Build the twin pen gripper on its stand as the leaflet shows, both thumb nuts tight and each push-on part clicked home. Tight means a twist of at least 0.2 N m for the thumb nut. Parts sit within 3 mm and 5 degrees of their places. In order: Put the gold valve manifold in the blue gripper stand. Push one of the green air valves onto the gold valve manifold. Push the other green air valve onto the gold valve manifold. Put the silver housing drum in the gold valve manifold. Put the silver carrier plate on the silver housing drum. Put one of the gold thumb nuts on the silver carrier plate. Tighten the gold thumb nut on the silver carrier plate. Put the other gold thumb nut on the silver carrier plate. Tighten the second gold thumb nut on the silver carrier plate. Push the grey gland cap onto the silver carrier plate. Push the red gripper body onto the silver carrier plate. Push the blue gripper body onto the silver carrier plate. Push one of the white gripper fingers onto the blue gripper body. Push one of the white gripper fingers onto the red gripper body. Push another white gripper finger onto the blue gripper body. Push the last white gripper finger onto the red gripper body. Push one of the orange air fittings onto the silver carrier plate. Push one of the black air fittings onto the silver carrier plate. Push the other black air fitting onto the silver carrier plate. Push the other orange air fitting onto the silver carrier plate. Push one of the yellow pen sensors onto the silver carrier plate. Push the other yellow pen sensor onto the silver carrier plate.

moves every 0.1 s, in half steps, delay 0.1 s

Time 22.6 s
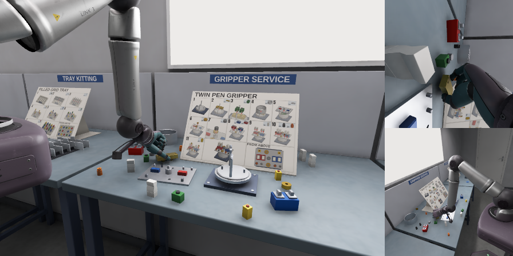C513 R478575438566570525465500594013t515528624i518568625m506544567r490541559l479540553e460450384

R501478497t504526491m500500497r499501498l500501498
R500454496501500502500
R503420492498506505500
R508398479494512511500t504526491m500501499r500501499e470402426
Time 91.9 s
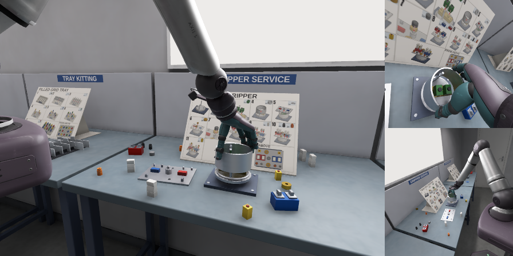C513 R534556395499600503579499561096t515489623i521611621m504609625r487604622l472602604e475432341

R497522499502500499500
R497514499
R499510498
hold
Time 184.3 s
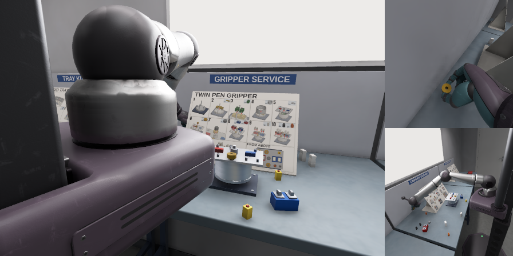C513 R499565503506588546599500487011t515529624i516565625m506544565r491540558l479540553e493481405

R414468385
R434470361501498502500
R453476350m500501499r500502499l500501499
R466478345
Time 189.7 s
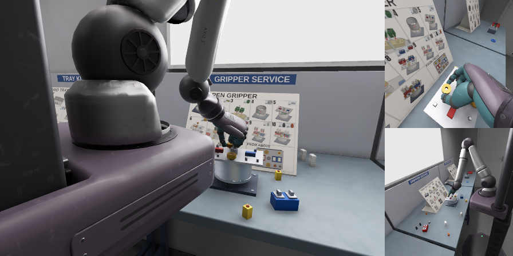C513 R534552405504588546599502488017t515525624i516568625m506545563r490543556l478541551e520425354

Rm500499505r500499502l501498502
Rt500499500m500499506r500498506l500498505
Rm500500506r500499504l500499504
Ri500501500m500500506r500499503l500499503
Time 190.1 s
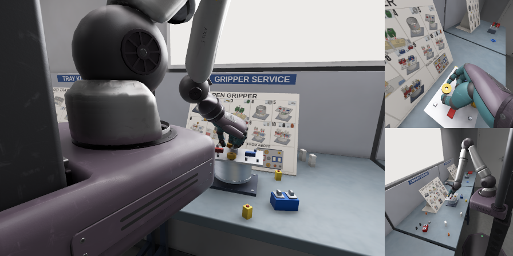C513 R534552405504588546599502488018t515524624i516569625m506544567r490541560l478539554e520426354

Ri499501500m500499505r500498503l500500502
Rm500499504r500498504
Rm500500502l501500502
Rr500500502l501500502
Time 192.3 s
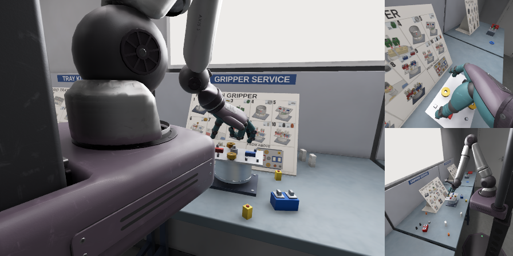C513 R534546405504588546599502488096t515488623i523606624m506604626r490540566l479539560e515420349

hold
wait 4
R501498497498488501500t500513501i500493501m500492500
R502498499496476502500t500517501i500488501m500487500
R504498500494460502500t500516501i500487500m500488500
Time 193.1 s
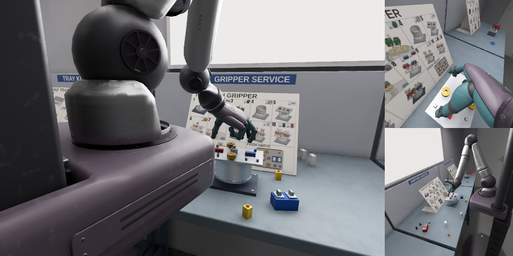C513 R534546405502589546600502492092t515495624i524601625m506602625r490540566l479539560e515420349

R504496500490450502500t500514500i500488500m500488500
R504496500486438504500t500514500i500488500m500488500
R504496500484428503500t500513500i500487500m500488500
R505496502483422501500t500511500i500488500m500488500
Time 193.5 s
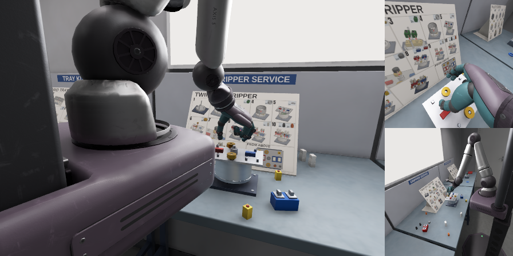C513 R534546406487591539597504522057t515514624i524585625m506585625r490540566l479539560e515418343

R504498500481420497500t500507500i500488500m500488500
R503498501481420495500t500501500i500495500m500495500
R501498502482420494500t500501500i500496500m500495500
R502498504483420492500i500499500m500499500
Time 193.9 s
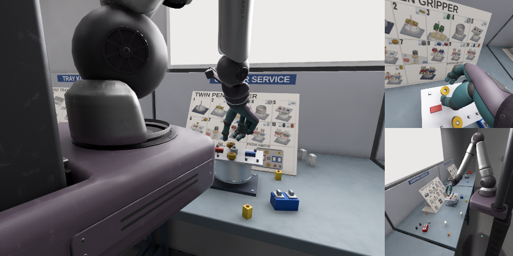C513 R534546406475595518577508563037t515521624i524573625m506574625r490540566l479539560e518418335

R502498504485420491500t501506499i500496499m500497499r500500498l500500498
R499498503489418489500t500501500i500499500m500499500r499500500l501500500
R497498503491418489500t500506499i500496499m500496499r500500499l500500499
R496496502494418487500t500501500i500500501m500499500r500500501l500500501e557536471
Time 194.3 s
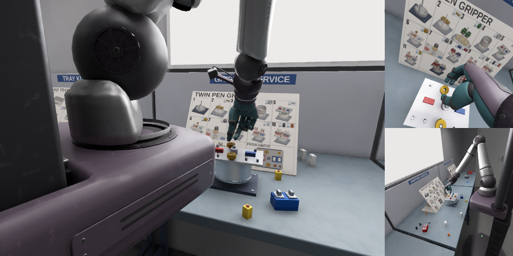C513 R534546406476597497539512591032t515524624i524570625m506571625r490540565l479539559e527422329

R496498502497420488500t500506499i500497500m500497500r500500499l500500499
R496498502500420489500t500497501i500502501m500501501r500500501l500500501
R496498500500418489500i500502500
R497498499502418490500
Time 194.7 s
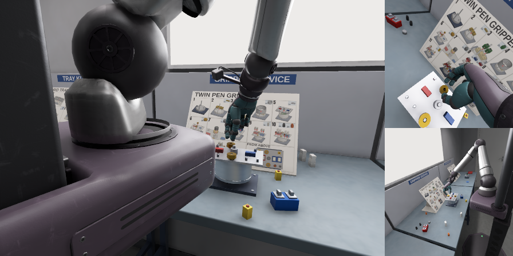C513 R535545406488598486493513599028t515526624i524569625m506569625r490540565l478539559e536428324

R495498498505418491500
R497500497507420495500
R497498497507418497500
R497498499508418499500
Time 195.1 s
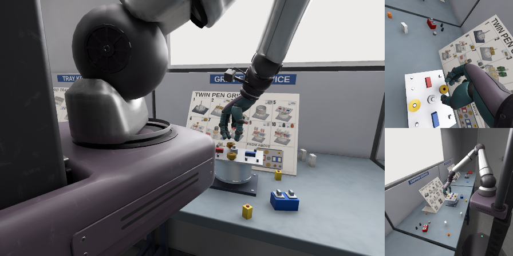C513 R535545406500599486448512584032t515523624i524571625m506570625r490540566l478539560e546437321

R497498499509418501500
R497500499508420503500
R498500496506420504500
R498500496505420507500
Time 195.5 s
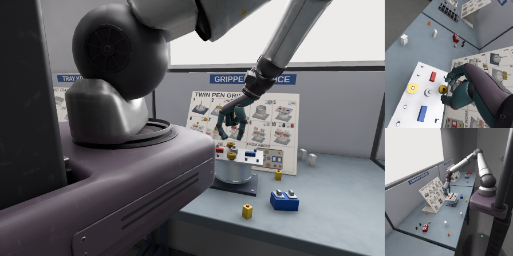C513 R535545406505600492414508550032t515523624i524571625m506570625r490540566l478539560e554448321

R498498496505420507500
R499500498503420507500
R499498498503420507500
R499500498502426506500
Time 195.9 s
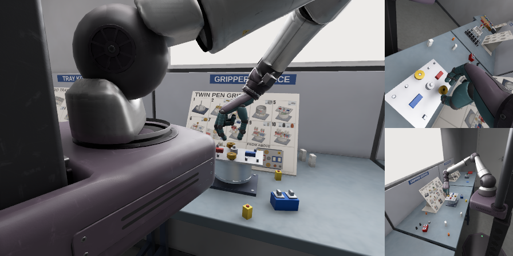C513 R535545406504600497401504511032t515523624i524571625m506570625r490540566l478539560e558457327

R499500498502436506500
R499500498502448504500
R499500498502460504500
R497498499501476502500
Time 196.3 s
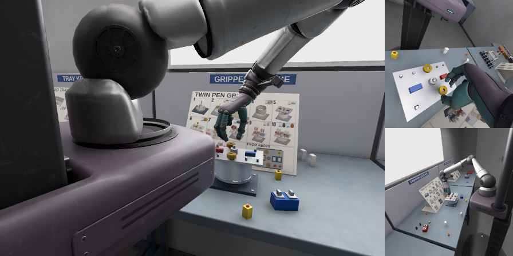C513 R535545406501600500405501468032t515523624i524571625m506570625r490540566l478539560e559462336

hold
hold
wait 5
R497498499
hold
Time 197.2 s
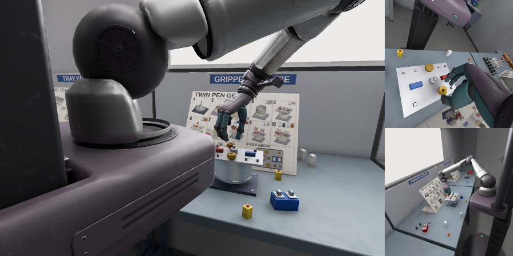C513 R534545406500600500408500461032t515523624i524571625m506570625r490540566l478539560e559463338

hold
R499508498
R499516498
R499522498
R497522499
R497522499
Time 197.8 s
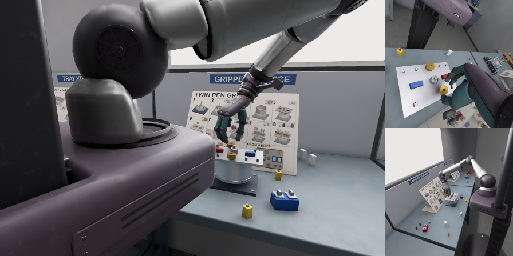C513 R534547406500600500408500461032t515523624i524571625m506570625r490540566l478539560e559464338

R500522500
R500516500
hold
hold
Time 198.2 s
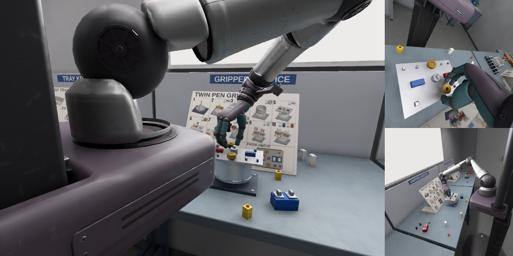C513 R534551406500600500408500461032t515523624i524571625m506570625r490540566l478539560e560466339

Rt500506500i500495500m500495500
hold
Ri500495500m500495500
Rt500500499i500495500m500495500
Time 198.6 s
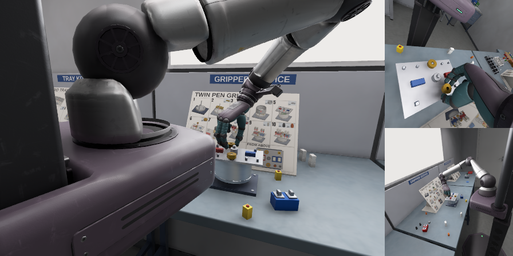C513 R534552406500600500408500461025t515527625i524567625m506567625r490540566l478539560e560466339

Ri500495500m500495500
Rt500504499i500498499m500499499
Rt501513497i499496498m500496497r500500498l501500498
Rt502521494i499493497m500493496r500500497
Rt502522493i498490497m500491496l501501497
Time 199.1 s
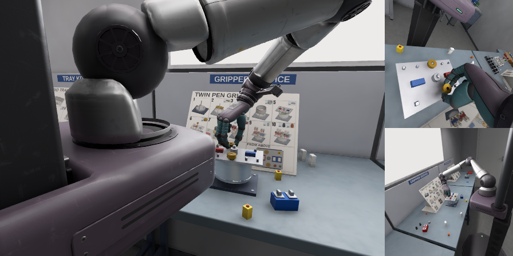C513 R534552406500600500408500461020t515529624i524565625m506564625r490540565l479539559e560466339

Rr500500497
Rt503520494m499490496r500500497l501500498
Rr500500497l500500498
Rr500500497l500500498
hold
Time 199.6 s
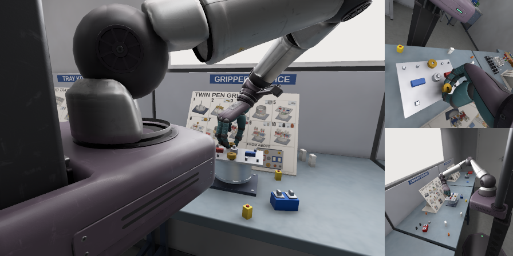C513 R534552406500600500408500461019t515530624i523564625m506563625r490540561l479540556e560466339

R498498496500508500500m500491497r500501497l500501498e503506492
R498498496500544500500e508498462
R498498496500588500500
R499498498500620500500r500501498l500501498
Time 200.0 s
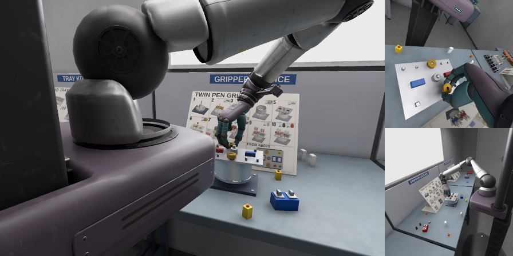C513 R534552406500600500405500467019t515530624i523564625m505563625r490541558l479541553e560466338

R499498498500634500500
R497498499500638500500
R497498499503638501500t502520493r499501499
R497498499503638501500
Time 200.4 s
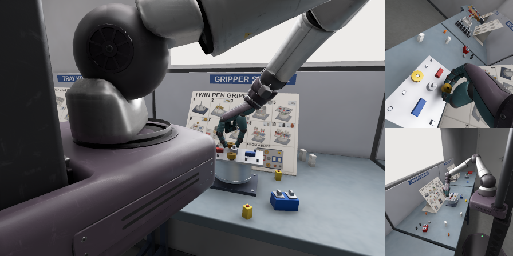C513 R535552406501600499404501529019t515530624i523564625m505563625r490542556l478542551e559458322

R497498499503638501500
R496500500500638500500
R496500500500636500500
R496500500501626497500
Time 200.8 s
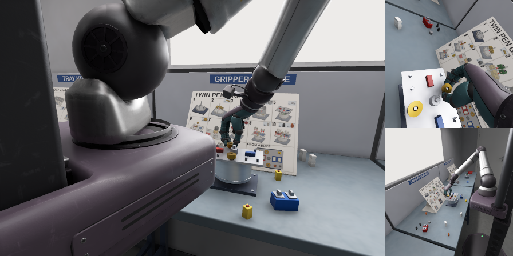C513 R534552406499600499455501590019t515530624i523564625m505563625r490542556l478542551e548440317

R497498499501614497500
R497498499501602497500
R500498500501598497500e371454614
R500498500501596497500
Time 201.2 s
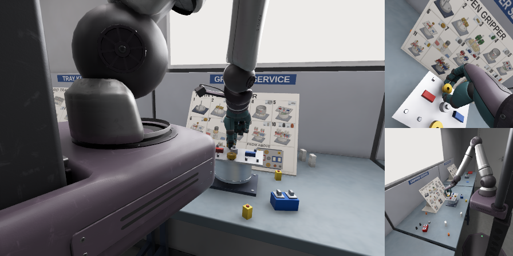C513 R534552406499600499533501594019t513529624i523563625m505563625r490542556l478542551e526422337

R500498500499596498500
R500498500499594498500e399494580
R500498500499592498500
R501498502499598498500e469512548
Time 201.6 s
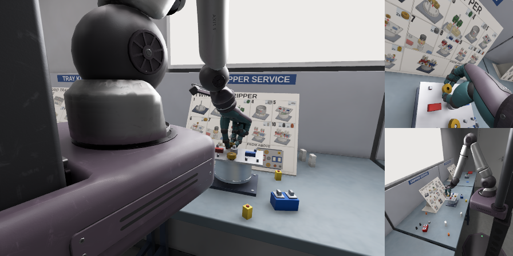C513 R534552406499600500578501562019t514529624i523563625m505563625r490542556l478542551e507419353

R503498501499612498500
R502498499497626499500
R499498498498634501500
R497498499498636501500
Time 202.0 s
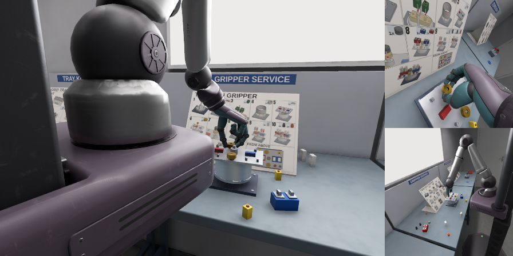C513 R535552406500600501599500514019t514529624i523563625m505562625r490542556l478542551e503422362

R497498499498636501500
R497498499498620501500t503513497i500495499m500495498
R499498498498580501500t500502500i500499500m500499500
R499498498501540502500t500497500i500501500m500501500
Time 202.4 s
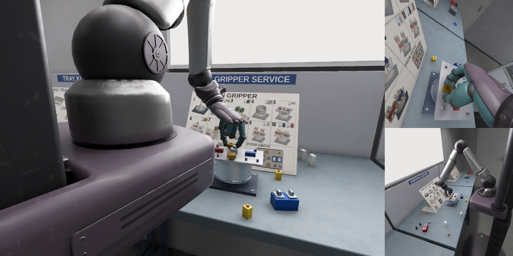C513 R534552406500600500579500439019t514529624i523563625m505563625r490542556l478542551e507429371

Rt500496500i499503500m500503500
Rt501495500i499505500m500505500r500499501l500499501
Ri500506499m500506499r500497503l500500503
Ri500504500m500506500r500499506l501498505
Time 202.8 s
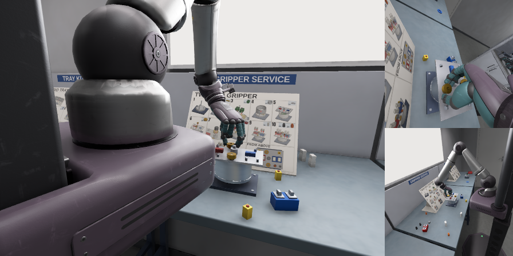C513 R534552406500600500561500421026t514525624i523567625m506566625r490542556l478542551e508431372

Rt501499500i501501500m501506500r500499504l500499503
R500500496500484500500r500500503l501498504
R500498496500442500500m500505501r500501504l501499504
R500496496500400500500m500503501l501499503
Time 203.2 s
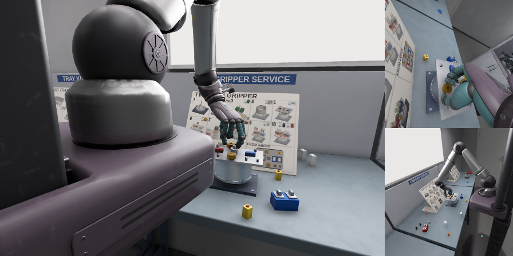C513 R534552407500600500561500421032t515523624i524571625m506570624r490540561l478540555e508431372

R499494498500374500500m500499500r500501503
R499492498502366499500m500497500r500500502l500500501
R499492498502364499500
R499494498502370499500
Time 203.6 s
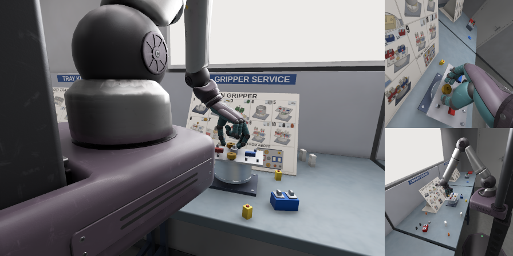C513 R534551406500600500597500475033t515523624i524570625m507572625r490541565l479539559e505424365

R497496497500382500500m500499500
R496496495500392500500e528482442
R498496494500400500500
R499494494500402500500e574498425
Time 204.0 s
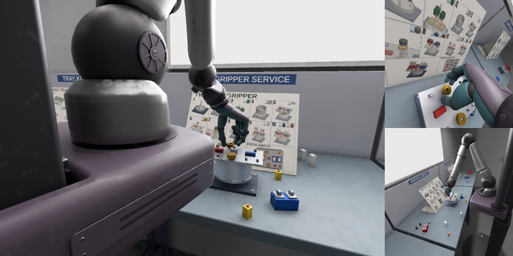C513 R534551407500600500589500545032t515523624i524570625m506570625r490541566l479539560e504419356

R500494496501404502500
R500496496501402502500
R501496497503402501500
R501496497503398501500
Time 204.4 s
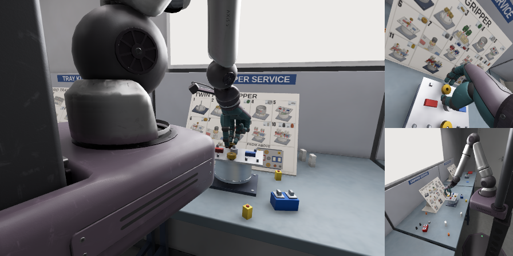C513 R534550406500600499550501587032t515523624i524570625m506570625r490541566l479539560e517419343

R504496498503388501500
R506496498503378501500
R508498499503370501500e633636399
R508498499503366501500e613638443
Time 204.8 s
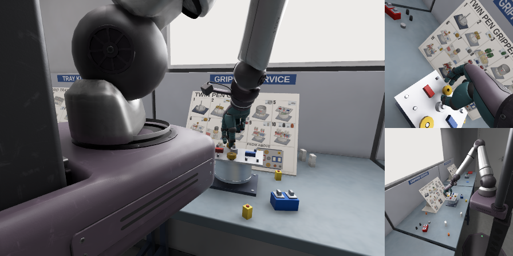C513 R533550406500600498487502599032t515523624i524570625m506570625r490541566l479539560e540431322

R506502499503366503500e590630492
R504502500502364504500
R502502499501364502500
R500502500501364502500
